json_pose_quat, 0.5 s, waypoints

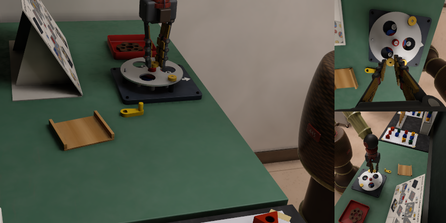R 618 -237 116, -1 1 -100, -99 -13 1, 23. Camera 1029 952 693, -31 -80 -51, -95 31 9
{"arm": {"position": [0.618, -0.237, 0.116], "rotation": [0.003, 0.752, -0.659, -0.007], "gripper": 0.023}}

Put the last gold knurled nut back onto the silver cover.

{"arm": {"position": [0.683, -0.295, 0.106], "rotation": [0.001, 0.935, -0.355, 0.000], "gripper": 0.015}}
